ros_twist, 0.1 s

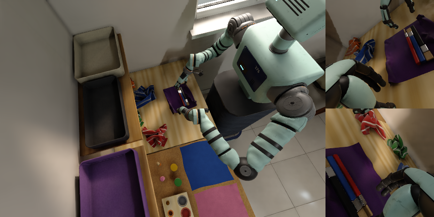R 357 -184 72, 0 0 -100, 94 34 0, 52, tips 12 7 105, 18 71 105, 3 71 106. L 415 36 98, 0 0 -100, -49 87 0, 30, tips 13 -18 105, 18 -60 106, 3 -61 105. Base. Camera 568 332 955, -4 -40 -92, -96 25 -7

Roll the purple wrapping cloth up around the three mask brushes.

right_twist: {linear: {x: -0.010, y: 0.000, z: -0.001}, angular: {x: 0.00, y: 0.00, z: 0.00}}
right_gripper: {position: 0.052}
right_thumb: {thumb_x: 0.000, thumb_y: 0.000, thumb_z: 0.000}
right_index: {index_x: 0.000, index_y: 0.000, index_z: 0.000}
right_middle: {middle_x: 0.000, middle_y: 0.000, middle_z: 0.000}
left_twist: {linear: {x: 0.000, y: 0.000, z: 0.000}, angular: {x: 0.00, y: 0.00, z: 0.00}}
left_gripper: {position: 0.030}
left_thumb: {thumb_x: 0.000, thumb_y: 0.000, thumb_z: 0.000}
left_index: {index_x: 0.000, index_y: 0.000, index_z: 0.000}
left_middle: {middle_x: 0.000, middle_y: 0.000, middle_z: 0.000}
cmd_vel: {linear: {x: 0.000, y: 0.000}, angular: {z: 0.00}}
